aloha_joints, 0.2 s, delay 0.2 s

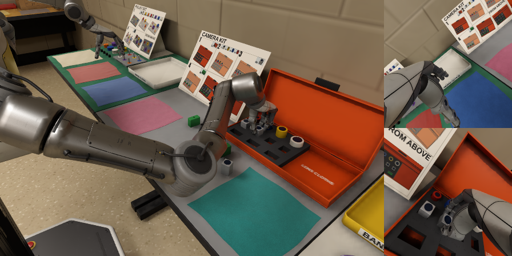R joints 52 35 -41 81 36 -71 39, 802 -214 44, 0 0 -100, 100 8 0, 24, tips 15 29 134, 25 69 135, 7 69 136, -11 46 60. L joints 77 114 -89 113 -88 38 -161, 494 485 179, 0 0 -100, -100 0 0, 104, tips 9 10 133, 25 -112 135, 6 -113 135, -11 -113 131. Torso joints 622. Base. Camera 174 -764 585, 44 71 -56, 85 -53 0
[1.340, 1.982, -1.553, 1.965, -1.542, 0.664, -2.802, 1.00, 0.009, 0.010, 0.133, 0.025, -0.112, 0.135, 0.006, -0.113, 0.135, -0.011, -0.113, 0.131, 0.900, 0.604, -0.720, 1.409, 0.625, -1.232, 0.679, 0.23, 0.015, 0.029, 0.134, 0.025, 0.069, 0.135, 0.007, 0.069, 0.136, -0.011, 0.046, 0.060, 0.622, 0.000, 0.000, 0.000]

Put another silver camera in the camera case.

[1.340, 1.982, -1.553, 1.965, -1.542, 0.664, -2.802, 1.00, 0.009, 0.010, 0.133, 0.025, -0.112, 0.135, 0.006, -0.113, 0.135, -0.011, -0.113, 0.131, 0.897, 0.606, -0.719, 1.414, 0.624, -1.234, 0.680, 0.25, 0.015, 0.028, 0.134, 0.026, 0.070, 0.135, 0.007, 0.070, 0.136, -0.011, 0.046, 0.060, 0.622, 0.000, 0.000, 0.000]
